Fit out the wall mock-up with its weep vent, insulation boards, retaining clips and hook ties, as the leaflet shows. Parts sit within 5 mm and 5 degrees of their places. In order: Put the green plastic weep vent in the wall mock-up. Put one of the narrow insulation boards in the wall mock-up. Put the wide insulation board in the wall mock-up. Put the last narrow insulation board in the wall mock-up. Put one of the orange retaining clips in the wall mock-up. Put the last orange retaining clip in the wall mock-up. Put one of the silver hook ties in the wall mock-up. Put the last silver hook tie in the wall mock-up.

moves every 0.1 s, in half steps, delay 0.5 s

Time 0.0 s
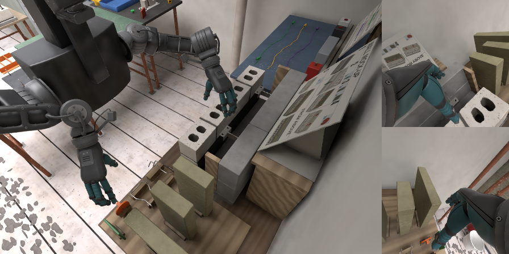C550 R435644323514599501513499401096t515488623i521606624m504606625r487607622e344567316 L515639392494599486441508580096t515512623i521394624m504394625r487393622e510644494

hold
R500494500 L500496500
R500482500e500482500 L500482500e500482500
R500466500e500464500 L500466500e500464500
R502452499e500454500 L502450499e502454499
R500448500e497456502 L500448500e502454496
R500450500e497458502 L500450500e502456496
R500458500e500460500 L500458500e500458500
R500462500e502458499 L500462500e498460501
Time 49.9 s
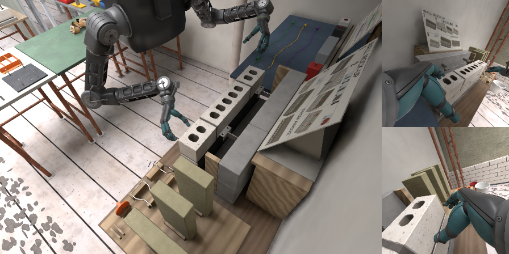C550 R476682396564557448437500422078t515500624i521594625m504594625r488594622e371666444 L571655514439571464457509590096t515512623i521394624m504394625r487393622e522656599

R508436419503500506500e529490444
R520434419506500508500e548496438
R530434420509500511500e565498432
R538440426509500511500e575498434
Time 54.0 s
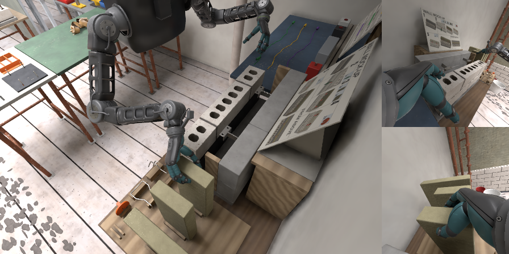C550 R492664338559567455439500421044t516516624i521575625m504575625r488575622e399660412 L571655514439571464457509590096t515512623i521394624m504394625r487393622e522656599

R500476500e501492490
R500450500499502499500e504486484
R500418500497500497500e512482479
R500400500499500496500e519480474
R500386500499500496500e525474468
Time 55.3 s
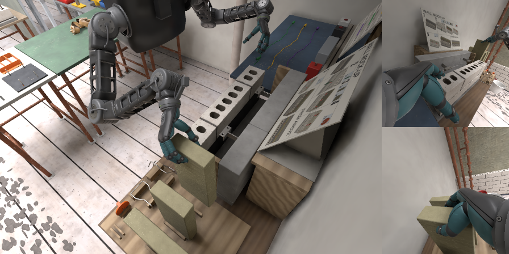C550 R492628338561563452438501421043t516516625i521575625m504574625r487574621e406651402 L571655514439571464457509590096t515512623i521394624m504394625r487393622e522656599

R514410517497494497500e539454480
R529434536497486497500
R543458553497478500500
R558482570499472501500
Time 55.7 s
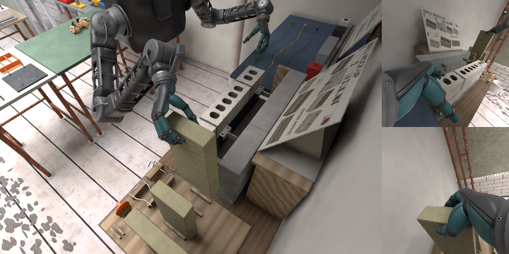C550 R492601338563560451438501421043t516516624i521575625m504575625r487574621e416640394 L571655514439571464457509590096t515512623i521394624m504394625r487393622e522656599

R564492578499470501500e534500508
R568500582500468503500e534502511
R569502584500466503500e538502512
R571500585500466503500e541502515
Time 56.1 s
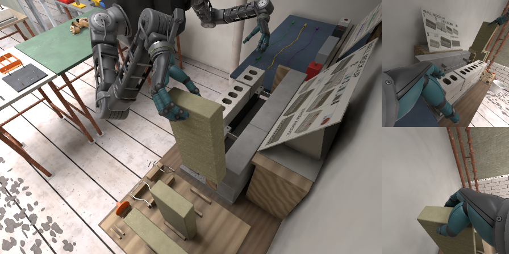C550 R496587343568558454444500417043t516516624i521575625m504575625r487574621e423633391 L571655514439571464457509590096t515512623i521394624m504394625r487393622e522656599

R569500584500468503500e543500516
R569498584500468503500t501546482e543498516
R569500584500466503500e544498518
R569500584500466503500e544498520
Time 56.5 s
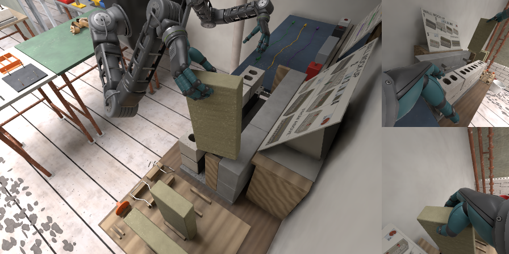C550 R510586360575559470463499407043t516516624i521575625m504575625r487574621e430633393 L571655514439571464457509590096t515512623i521394624m504394625r487393622e522656599

R571500582499466501500e543496522
R571500582500468500500e533488512
R572500584500468503500e525472500
R571500582500466503500e521460493
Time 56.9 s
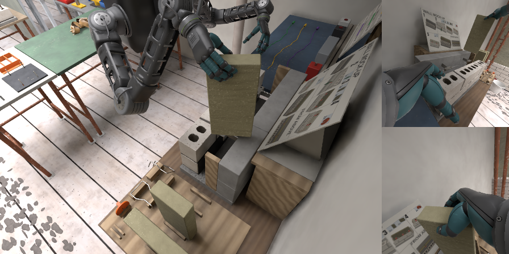C550 R527586381579561490489498401043t515516624i521575625m504575625r487575621e442632397 L571655514439571464457508590096t515512623i521394624m504394625r487393622e522656599

R571500582500466503500e517458491
R571500582500466503500e518444490
R572498584500468503500e517436488
R571498582501468501500e515432490
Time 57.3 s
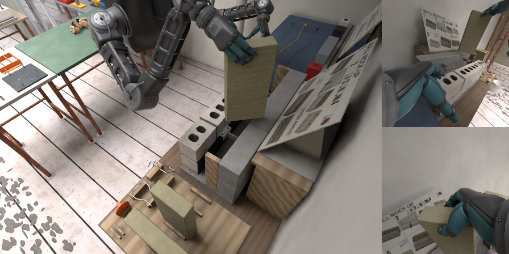C550 R542587400578562509513498401043t514516624i521574625m504575625r487575621e449629399 L571655514439571464457508590096t515512623i521394624m504394625r487393622e522656599

R571498582501468501500e526440502
R572500581500466503500e543460522
R574500582500466503500e553480537
R574500585501468501500e555486544
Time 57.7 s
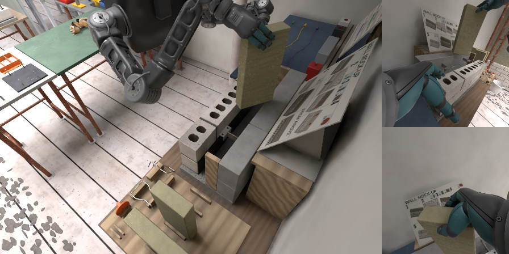C550 R555587416572564525534498406043t514516624i521574625m504575625r487575621e452622398 L571655514439571464457509590096t515512623i521394624m504394625r487393622e522656599

R574500585500468500500e555478547
R572500581499468501500e543458539
R565498574500470503500e536436532
R550496554501478501500e524442524
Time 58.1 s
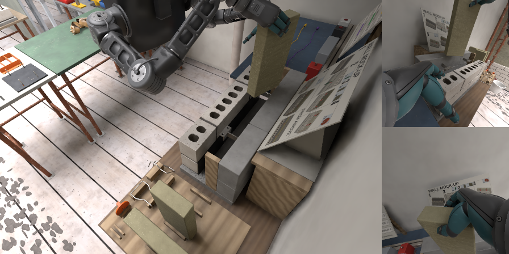C550 R572587436562566543558499419043t514516624i521574625m504575625r487575621e461609401 L571655514439571464457509590096t515512623i521394624m504394625r487393622e522656599

R532498533500488500500e514458517 Le499496501
R516498515500494500500e504476507
hold
hold
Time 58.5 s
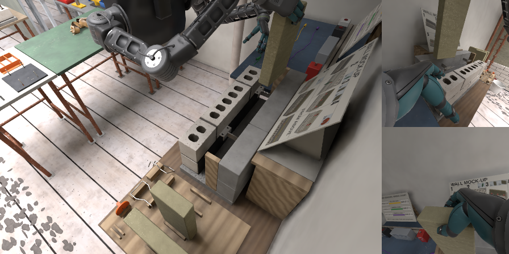C550 R585588452550567555573500432043t514516624i521574625m504575625r487575621e470604408 L571655514439571464457509590096t515512623i521394624m504394625r487393622e522656599

hold
hold
hold
R504506496
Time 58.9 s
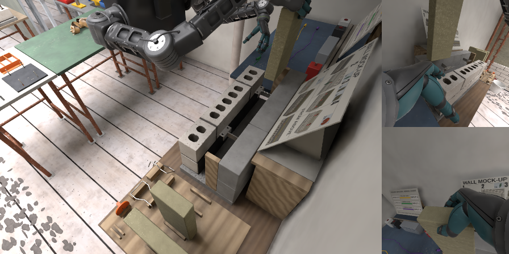C550 R590588459545567559579501439043t514516624i521574625m504575625r487575621e473595412 L571655514439571464457508590096t515512623i521394624m504394625r487393622e522656600

R508514494501500499500e493496493
R508526494e493492490
R506530494500500497500e488490486
R504538499e491496489
R503540500e494502492
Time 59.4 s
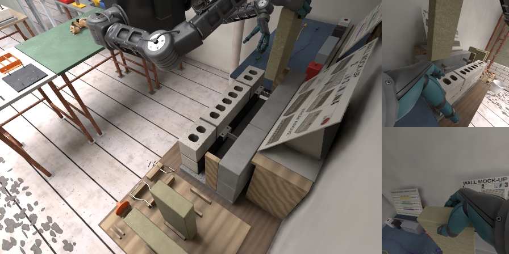C550 R590587459545567559579501439043t514516624i521574625m504575625r487575621e473595412 L571655514439571464457509590096t515512623i521394624m504394625r487393622e522656600

R501542504
R503546503
R501552501
R500558500
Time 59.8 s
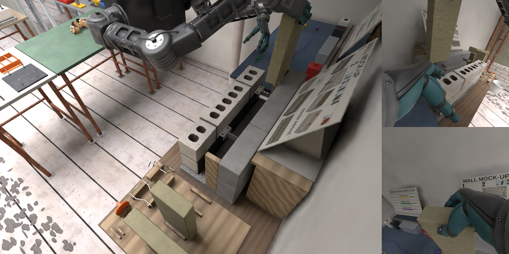C550 R592593458546566559579500439043t514516624i521574625m504575625r487575621e472594410 L571655514439571464457509590096t515512623i521394624m504394625r487393622e522656600

R500568500
R501576499e490534493
R501582499
R501582499499500499500
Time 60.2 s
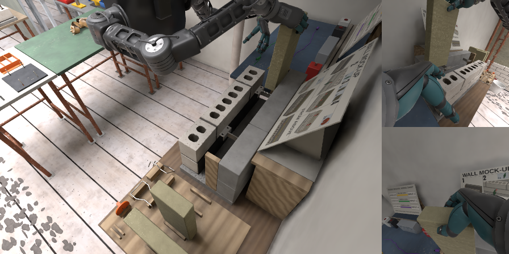C550 R593604459546566559579500439043t514516624i521574625m504575625r487575621e470598409 L571655514439571464457509590096t515512623i521394624m504394625r487393622e522656600

R501582499
R501582499
R500578497499500499500e490538502
R500574497e494530503
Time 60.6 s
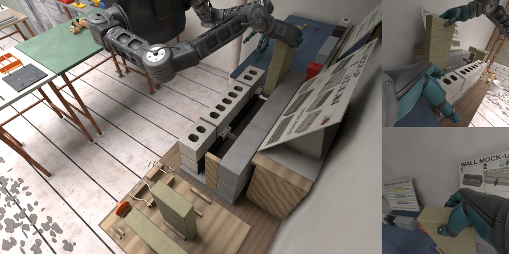C550 R593620458546566559579500439043t514516624i521574625m504575625r487575621e469605408 L571655514439571464457509590096t515512623i521394624m504394625r487393622e522656600

R501564499
R501556499499500499500
R501538499
R501524499
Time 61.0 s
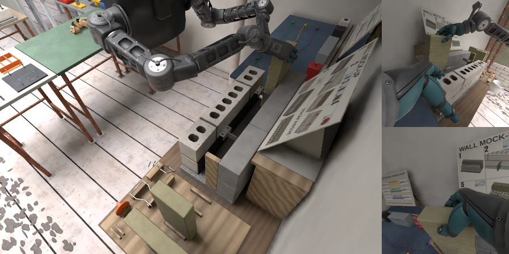C550 R593635458546566559579499439043t514516624i521574625m503575625r487575621e468613408 L571655514439571464457509590096t515512623i521394624m504394625r487393622e522656600

R501510499
hold
hold
hold
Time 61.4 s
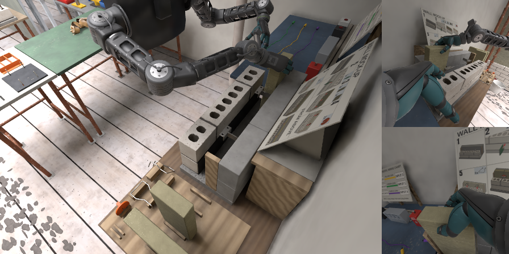C550 R593649458546566559579498439043t514516624i521575625m503575625r487575621e467621410 L571655514439571464457509590096t515512623i521394624m504394625r487393622e522656600

hold
hold
R503498497
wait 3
R500500500
R500506500
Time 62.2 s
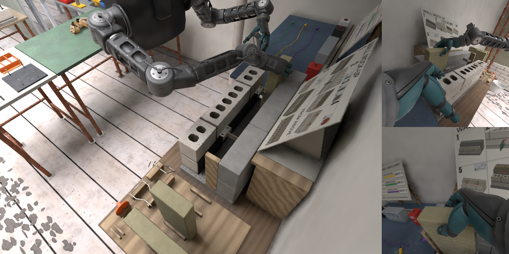C550 R593650458546566559579499439043t514516624i521575625m503575625r487575621e467621410 L571655514439571464457509590096t515512623i521394624m504394625r487393622e522656600

R501510499
R501512499
R500510500
R500512500
R501512499
R501510499
